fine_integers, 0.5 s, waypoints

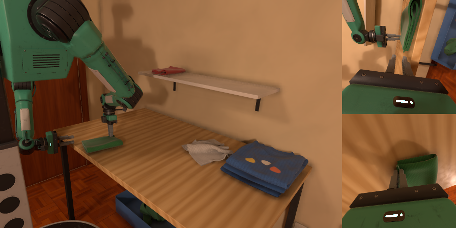R 439 134 31, -6 -14 -99, -19 -97 15, 4. L 235 200 36, 98 -19 -6, -6 1 -100, 19. Base. Camera -225 -965 584, 69 65 -32, 69 -72 4
43863,13416,3061,29830,-2879,-717,409,23531,19952,3598,-11511,13996,-13152,1893,0,0,0

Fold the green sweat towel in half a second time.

44000,12765,4822,29817,-2881,-734,109,23535,19953,3604,-11522,13985,-13166,1893,24,4,0
